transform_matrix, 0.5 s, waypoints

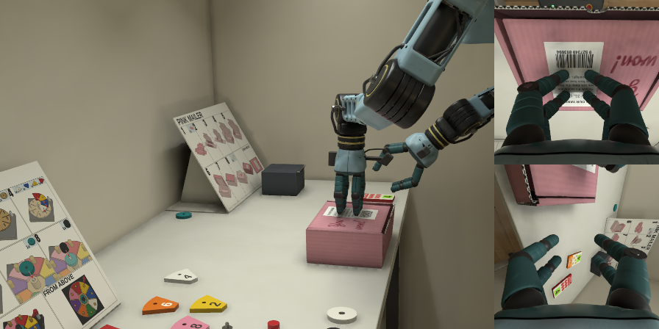R 274 -116 929, 77 3 -64, 64 3 77, 49, tips 18 -33 131, 19 33 131, -19 33 131, -19 -33 131. L 338 43 890, 3 0 -100, -3 100 0, 21, tips 18 18 131, 19 -18 131, -19 -18 131, -19 18 131. Base. Camera 87 1365 1263, 34 -92 -20, -94 -34 -4
right matrix: -0.042 0.642 0.765 0.274 0.999 0.026 0.033 -0.116 0.001 0.766 -0.643 0.929; gripper: 0.049; thumb: 0.018 -0.033 0.131; index: 0.019 0.033 0.131; middle: -0.019 0.033 0.131; ring: -0.019 -0.033 0.131
left matrix: -0.999 -0.030 0.030 0.338 -0.030 1.000 0.005 0.043 -0.031 0.004 -1.000 0.890; gripper: 0.021; thumb: 0.018 0.018 0.131; index: 0.019 -0.018 0.131; middle: -0.019 -0.018 0.131; ring: -0.019 0.018 0.131
base: 0.000 0.000 0.000

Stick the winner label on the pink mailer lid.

right matrix: -0.042 0.641 0.766 0.274 0.999 0.026 0.034 -0.116 0.002 0.767 -0.642 0.928
left matrix: -0.999 -0.030 0.033 0.370 -0.030 1.000 0.003 0.043 -0.033 0.002 -0.999 0.888; gripper: 0.020; thumb: 0.018 0.019 0.131
